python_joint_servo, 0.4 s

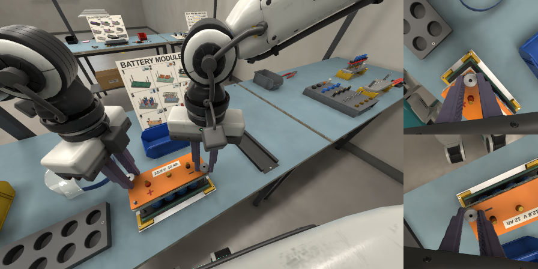R joints 145 20 -126 122 -46 60 93, 326 -82 122, 1 1 -100, 36 93 1, 23. L joints 108 35 -90 120 -72 90 -26, 345 99 120, 0 -2 -100, 93 -36 0, 24. Torso joints 306. Base. Camera 147 -24 427, 68 -20 -71, -28 -96 0
right.servo_j([2.539, 0.351, -2.204, 2.125, -0.811, 1.042, 1.625])
right.gripper.move(0.023)
left.servo_j([1.886, 0.613, -1.568, 2.092, -1.249, 1.579, -0.452])
left.gripper.move(0.024)
torso.move(0.306)
base.move(0.000, 0.000, 0.000)

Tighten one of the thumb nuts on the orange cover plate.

right.servo_j([2.581, 0.321, -2.247, 2.129, -0.758, 1.008, 2.431])
right.gripper.move(0.012)
left.servo_j([1.813, 0.615, -1.493, 2.087, -1.289, 1.654, -1.313])
left.gripper.move(0.014)
